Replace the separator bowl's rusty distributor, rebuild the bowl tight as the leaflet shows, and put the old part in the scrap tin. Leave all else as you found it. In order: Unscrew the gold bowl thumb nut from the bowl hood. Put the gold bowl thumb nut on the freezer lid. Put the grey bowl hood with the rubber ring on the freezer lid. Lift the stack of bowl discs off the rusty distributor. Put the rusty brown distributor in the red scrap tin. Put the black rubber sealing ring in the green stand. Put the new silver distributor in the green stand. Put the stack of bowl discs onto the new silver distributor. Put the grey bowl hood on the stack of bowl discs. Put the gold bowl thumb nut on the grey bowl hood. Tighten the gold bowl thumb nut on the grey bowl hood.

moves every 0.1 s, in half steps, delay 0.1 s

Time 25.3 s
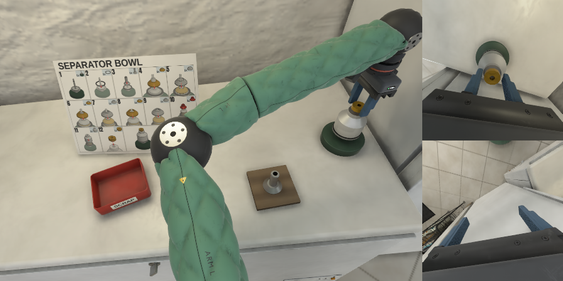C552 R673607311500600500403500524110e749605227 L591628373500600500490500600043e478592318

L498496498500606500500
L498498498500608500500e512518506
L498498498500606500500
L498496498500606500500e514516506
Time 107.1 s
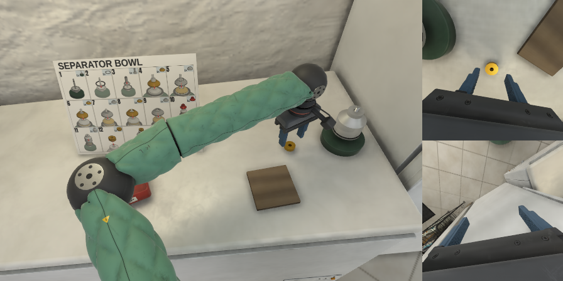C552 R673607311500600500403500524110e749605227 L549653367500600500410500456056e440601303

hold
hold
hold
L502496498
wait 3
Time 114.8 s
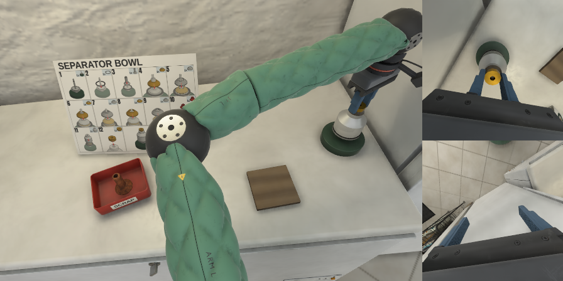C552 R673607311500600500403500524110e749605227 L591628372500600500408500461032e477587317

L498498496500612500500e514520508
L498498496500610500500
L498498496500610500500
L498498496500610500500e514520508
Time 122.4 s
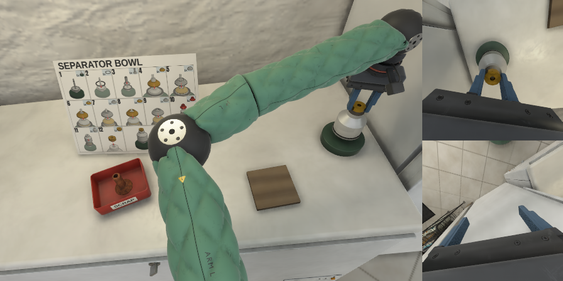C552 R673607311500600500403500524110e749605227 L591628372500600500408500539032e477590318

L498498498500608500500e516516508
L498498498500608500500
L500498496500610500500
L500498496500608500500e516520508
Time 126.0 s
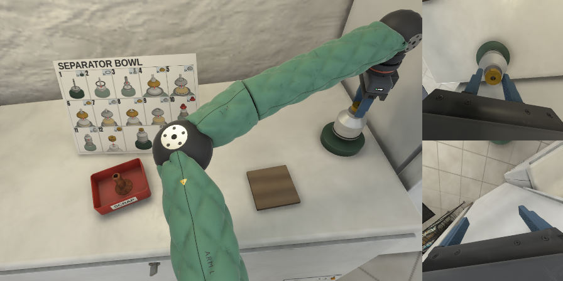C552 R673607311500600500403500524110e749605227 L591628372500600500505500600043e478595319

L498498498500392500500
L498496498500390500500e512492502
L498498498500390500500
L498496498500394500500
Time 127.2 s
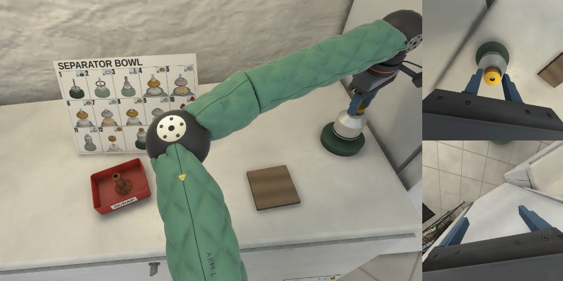C552 R673607311500600500403500524110e749605227 L591628372499600500421499439043e477587317

L498496498500394498500e510490500
L498496498500404498500
L496496498500420500500
L498496498500448500500
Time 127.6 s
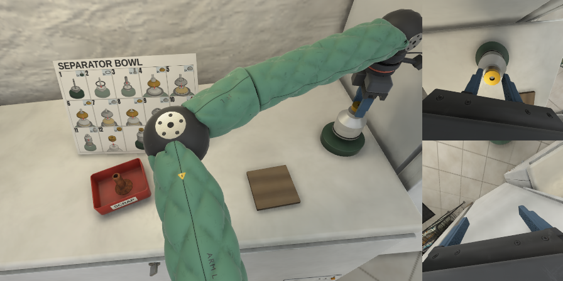C552 R673607311500600500403500524110e749605227 L591628372500600499482499402043e477583316

L498498498500474500500
hold
hold
L498496498502502500460
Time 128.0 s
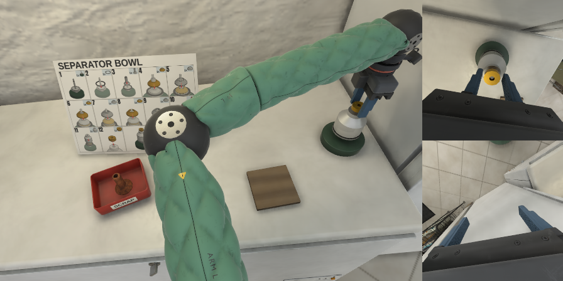C552 R673607311500600500403500524110e749605227 L591628372500600499500499400043e477583316

L498496498502502500460
L496496498500500500460
L496498500500500500463
hold
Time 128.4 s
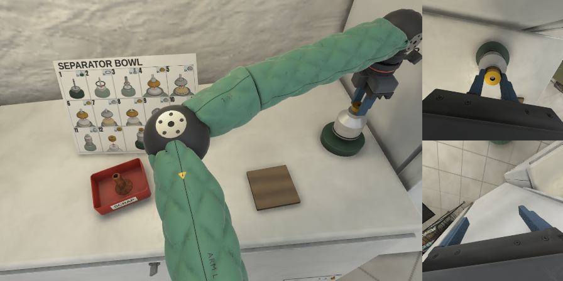C552 R673607311500600500403500524110e749605227 L591628372500600500500500400032e477583316

hold
L496498496500516500500e516504506
L496498496500542500500
L496498496500570500500
L496498496500594500500e514522510
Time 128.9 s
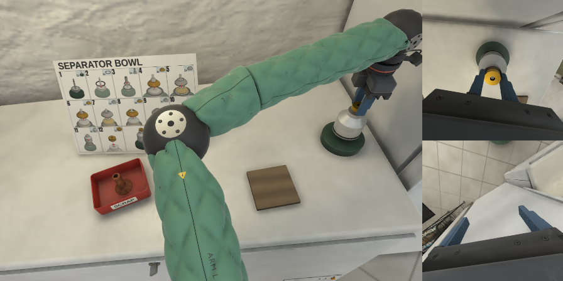C552 R673607311500600500403500524110e749605227 L591628372500600500486500401032e477583316

L496498498500606500500
L496498498500608500500
L498498498500608500500e514526510
L498498498500608500500
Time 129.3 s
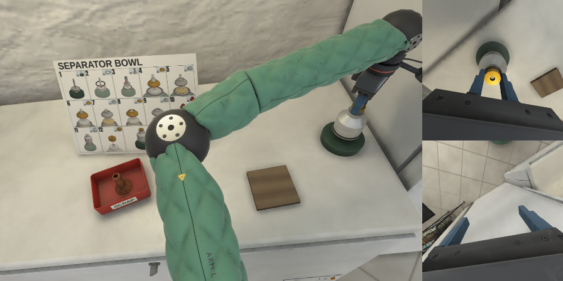C552 R673607311500600500403500524110e749605227 L591628372500600500423500436032e477587317

L498498498500610500500e514518508
L498498498500610500500
L498498498500610500500
L498498498500606500500e514522508
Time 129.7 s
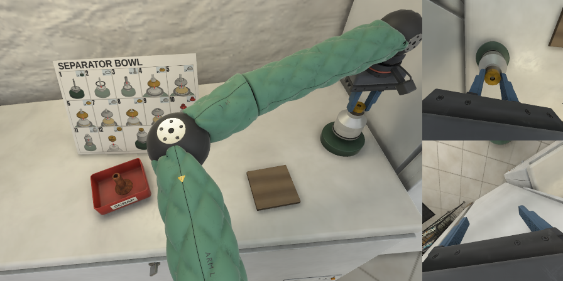C552 R673607311500600500403500524110e749605227 L591628372500600500402500520032e477590318

L498498498500610500500
L498498498500608500500e516516508
L498498498500608500500
L500498498500606500500
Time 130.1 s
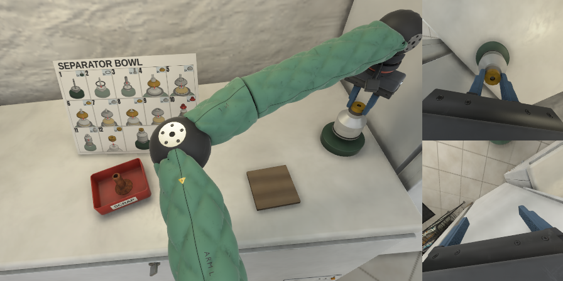C552 R673607311500600500403500524110e749605227 L591628372500600500439500579032e477592318

L500498498500608500500e514518506
L500498498500610500500
L500498496500610500500e514516506
L500498496500608500500
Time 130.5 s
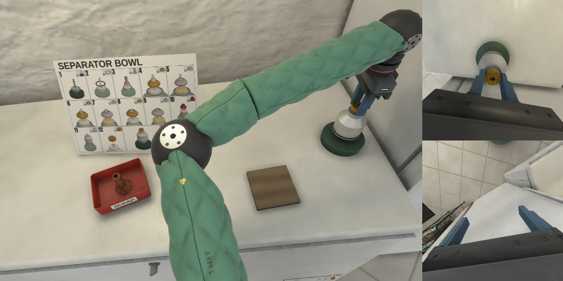C552 R673607311500600500403500524110e749605227 L591628372500600500513500599032e478595319

L500498496500608500500e514516506
L500498496500608500500
L500498496500610500500e514516506
L500498496500610500500
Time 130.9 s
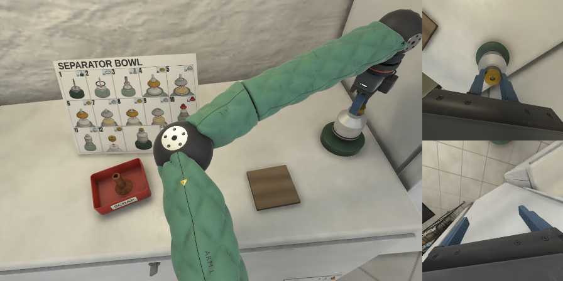C552 R673607311500600500403500524110e749605227 L591628373500600500580500561032e478597319

L500498494500606500500e514516506
L498498494500606500500
L498498494500592500500e510512504
L498498494500572500500
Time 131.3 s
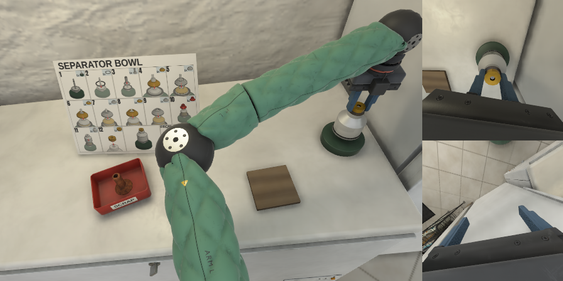C552 R673607311500600500403500524110e749605227 L591628373500600500599500485032e479599320

L498498494500548500500
L498498494500522500500
hold
hold
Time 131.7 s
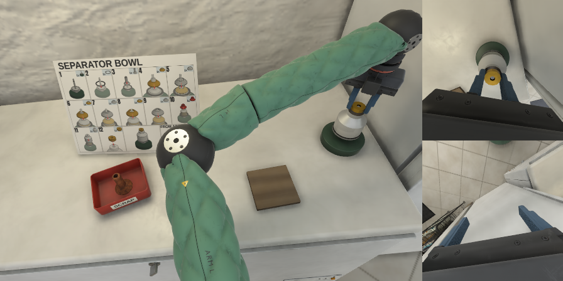C552 R673607311500600500403500524110e749605227 L591629373500600500586500450032e479599320

L498498496500500500514
L498498496500500500511
hold
hold
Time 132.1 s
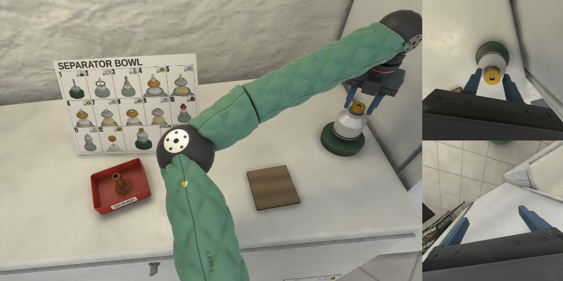C552 R673607311500600500403500524110e749605227 L591629372500600500586500449045e479600320

L496498498500494500500
L498498498500472500500
L498498498500444500500e510500502
L498496498500418500500
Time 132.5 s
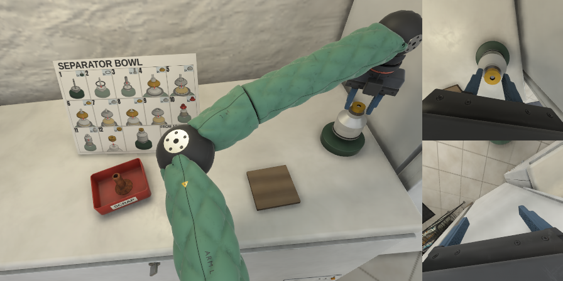C552 R673607311500600500403500524110e749605227 L591629372500600500593500462043e479600320

L496496498500402500500
L498496498500394500500e510498502
L498498500500392500500
L498496498500394500500e512492502
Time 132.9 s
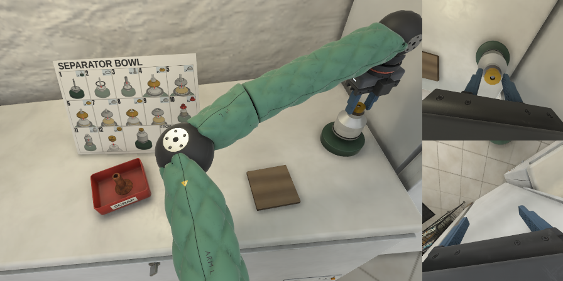C552 R673607311500600500403500524110e749605227 L591629372500600500595500532043e478598319

L498498498500392500500
L496496498502394500500
L496498498500394500500e510496502
L498496498500394500500
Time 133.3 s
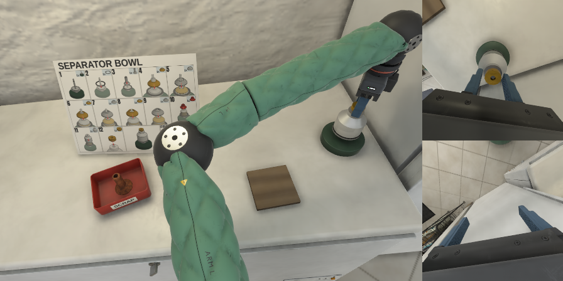C552 R673607311500600500403500524110e749605227 L591629372500600500543500590043e478596319

L498496498500394500500
L498498498500394500500e510498502
L498498498500392500500
L498496498500392500500e512494502
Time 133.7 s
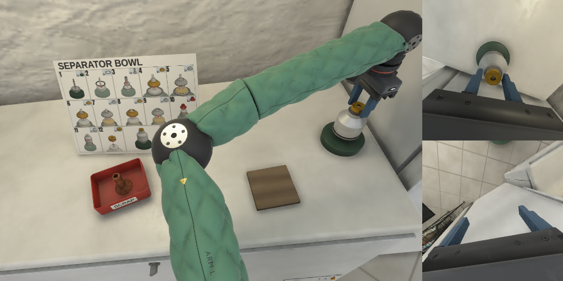C552 R673607311500600500403500524110e749605227 L591629372500600500466500594043e478594319

L498498498500394500500
L496496500502392500500e512492502
L496496498502394500500
L498496498500392498500e510496502
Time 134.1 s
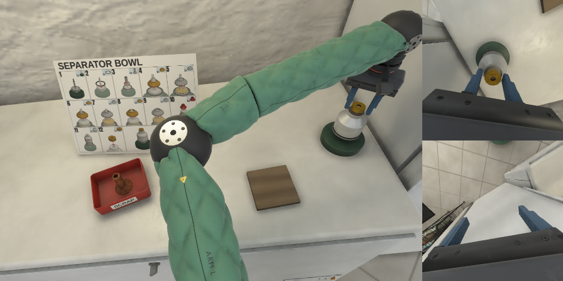C552 R673607311500600500403500524110e749605227 L591629372499600500409499541043e478591318

L498498498500394498500
L498496498500394500500e514492502
L498496498500392500500
L498496498500394500500e512488500
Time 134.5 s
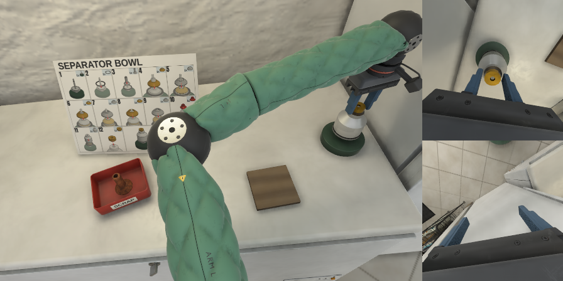C552 R673607311500600500403500524110e749605227 L591629372500600500406499465043e477588317

L496498498500392500500
L498496498500396500500
L498496498500398500500e512496502
L498498498502410500500
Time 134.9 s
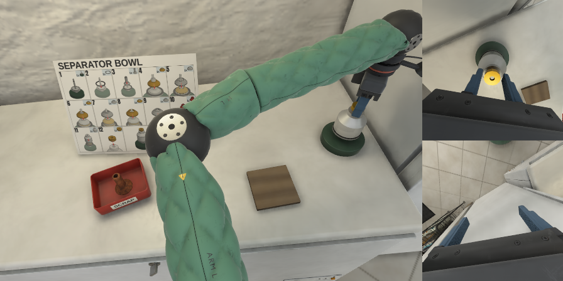C552 R673607311500600500403500524110e749605227 L591629372500600499459499409043e478585317

L498496498502432500500
L496498498500462500500e510500502
hold
hold
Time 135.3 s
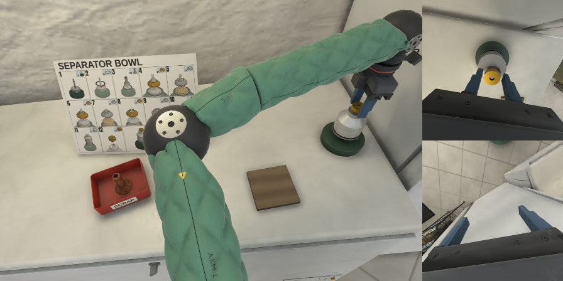C552 R673607311500600500403500524110e749605227 L591629372499600500500500400043e478583316

L498496498500500498460
L498496498500500498460
L498496498500500500460
L498498496500500500468
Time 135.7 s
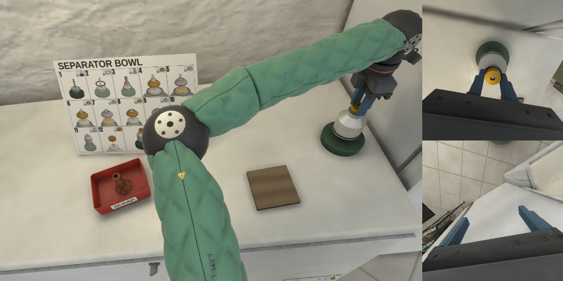C552 R673607311500600500403500524110e749605227 L591629372500600500500500400032e477583316

L498498496500506500500
L498498496500530500500
L498498496500556500500
L498498496500582500500e514518508
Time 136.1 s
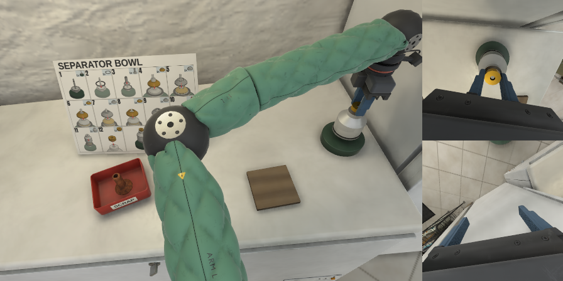C552 R673607311500600500403500524110e749605227 L591629372500600500485500401032e477583316

L498498496500600500500
L498498496500610500500
L498498496500610500500e514524510
L498498496500610500500
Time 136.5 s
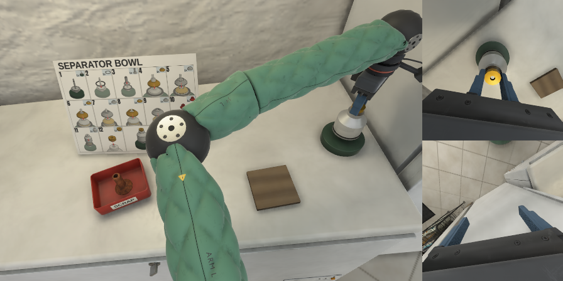C552 R673607311500600500403500524110e749605227 L591629372500600500423500436032e477586317

L498498496500608500500e512520508
L498498496500610500500
L498498496500610500500
L498498496500612500500e514522508
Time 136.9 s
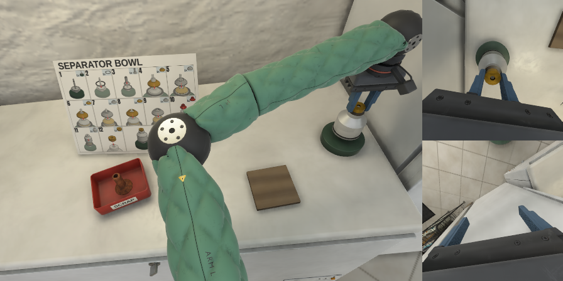C552 R673607311500600500403500524110e749605227 L591629372500600500400500509032e477589318

L498498496500610500500
L498498496500610500500e516518508
L498498496500610500500
L498498496500608500500e516518508
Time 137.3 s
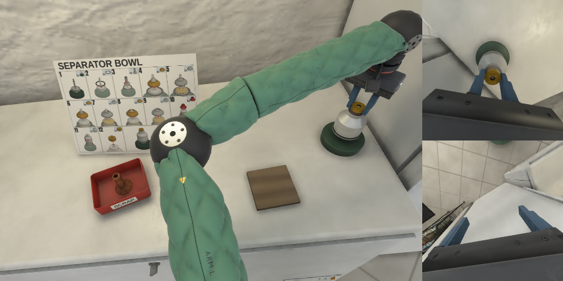C552 R673607311500600500403500524110e749605227 L591629372500600500437500578032e478592318

L498498496500610500500
L498498496500612500500e516518508
L498498496500612500500
L498498496500610500500e512518506
